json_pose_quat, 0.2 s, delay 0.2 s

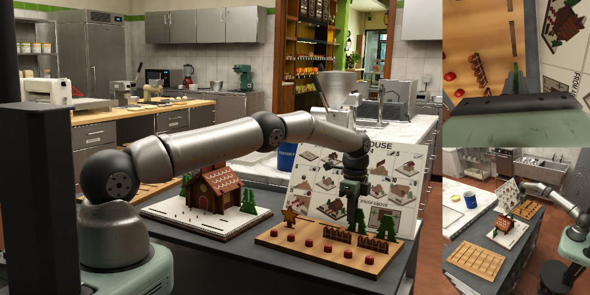R 695 -329 63, 0 0 -100, 99 -13 1, 8. Base. Camera -562 -598 525, 85 49 -20, 50 -87 1
{"arm": {"position": [0.695, -0.329, 0.063], "rotation": [0.003, 0.751, 0.660, 0.001], "gripper": 0.008}, "base": [0.000, 0.000, 0.000]}

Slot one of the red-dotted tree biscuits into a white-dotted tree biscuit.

{"arm": {"position": [0.696, -0.323, 0.106], "rotation": [0.001, 0.761, 0.649, 0.000]}}
